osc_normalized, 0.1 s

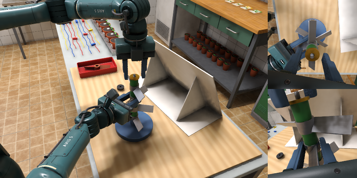R 561 191 169, 67 72 -18, 73 -68 0, 33. L 564 194 266, 0 0 -100, 100 9 0, 45. Camera 525 -356 656, 5 77 -63, 100 -6 0

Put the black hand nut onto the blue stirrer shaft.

[0.000, 0.000, 0.000, 0.000, 0.000, 0.000, 0.99, 0.000, 0.000, 0.000, 0.000, 0.000, 0.000, 0.13]
